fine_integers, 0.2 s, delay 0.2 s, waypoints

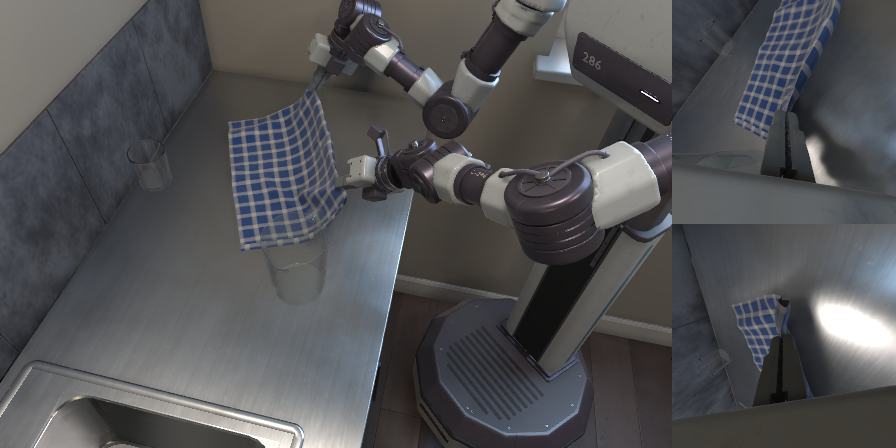R 335 -590 98, 43 -24 -87, -82 31 -48, 2. L 445 -291 101, 34 -70 -63, -79 15 -59, 2. Camera 837 351 869, -33 -55 -76, -85 52 0
33535,-58997,9810,-15908,23491,-6591,196,44535,-29136,10118,14964,-22987,12950,227

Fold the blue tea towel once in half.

29704,-57534,5923,-16009,23532,-6801,0,40641,-27611,6265,14778,-23032,13322,512
